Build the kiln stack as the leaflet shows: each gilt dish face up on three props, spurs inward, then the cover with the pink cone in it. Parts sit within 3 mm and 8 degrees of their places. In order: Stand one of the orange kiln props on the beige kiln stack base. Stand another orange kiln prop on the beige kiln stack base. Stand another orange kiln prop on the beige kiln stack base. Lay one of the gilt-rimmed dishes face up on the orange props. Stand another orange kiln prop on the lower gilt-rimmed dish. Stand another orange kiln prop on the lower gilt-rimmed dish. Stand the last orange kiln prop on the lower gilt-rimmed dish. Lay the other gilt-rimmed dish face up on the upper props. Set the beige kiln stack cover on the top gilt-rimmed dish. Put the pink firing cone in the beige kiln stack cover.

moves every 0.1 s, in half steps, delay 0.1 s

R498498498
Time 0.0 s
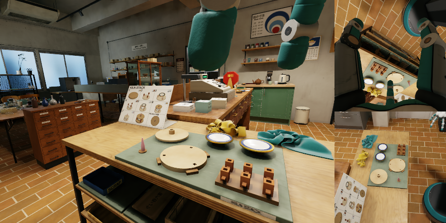C512 R524494260500600500441500581158t500410647i585472647m553573647r447573647l415472647e436381254

B503500503
B510499509
B519499518
B528499527
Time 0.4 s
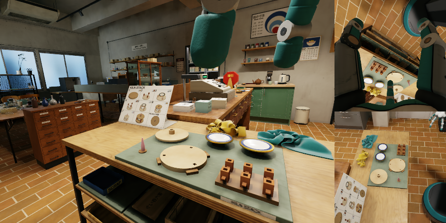C512 R526494263500600500440500580158t500410647i585472647m553573647r447573647l415472647e437381256

B536499535
B543499541
B547499545
R500500502 B549499547
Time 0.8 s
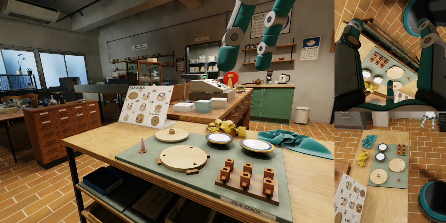C512 R536494287500600500432500573158t500410647i585472647m553573647r447573647l415472647e448381268

B549499548
B548499546
B544499543
B539499538
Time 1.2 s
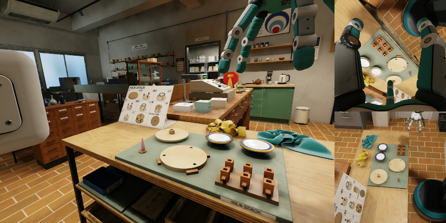C512 R546494319500600500422500563158t500410647i585472647m553573647r447573647l415472647e461381288

B532499531
B524499523
B514499514
hold
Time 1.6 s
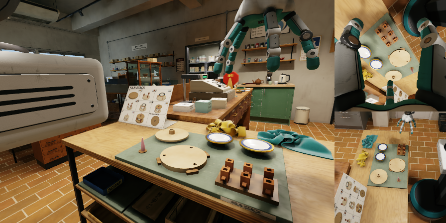C512 R549494338500600500417500556158t500410647i585472647m553573647r447573647l415472647e468381302

hold
hold
hold
hold
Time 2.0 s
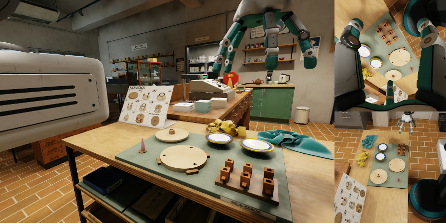C512 R549494338500600500417500556158t500410647i585472647m553573647r447573647l415472647e468381303

hold
hold
hold
Ri501500500l499500500
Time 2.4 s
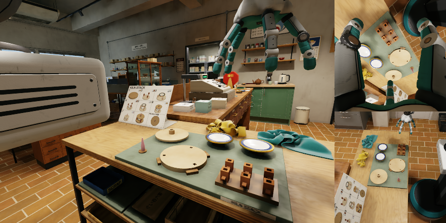C512 R549494339500600500417500556158t500410647i585472647m553573647r447573647l415472647e469381303

Ri506498497l494498497
Ri514496493l487496493
Ri517494490l483494490
Ri517494489l482494489
Ri513496490l485495489
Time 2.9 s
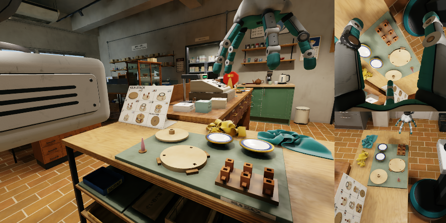C512 R549494339500600500417500556158t500410647i595469642m553573647r447573647l406469642e469381303

Ri510497492l490497492
hold
hold
R489502516502502500500
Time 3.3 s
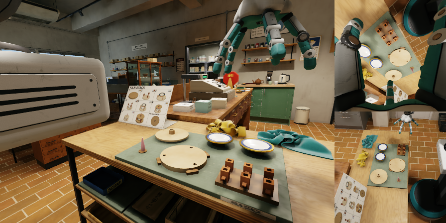C512 R549494339500600500417500556158t500410647i612463630m553573647r447573647l388463630e468381303

R478506535504506501500
R462508552506508499500
R450508564508510499500
R444510575508512499500
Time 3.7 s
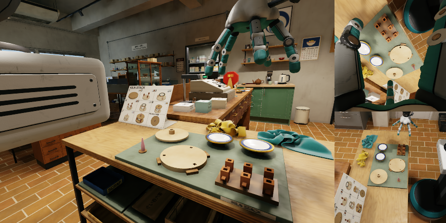C512 R545495346500600502419499558158t500410647i613463629m553573647r447573647l387463629e467381304

R445510582510512500500
R446510584510512500500
R448510584510512500500
R448512584510512500500
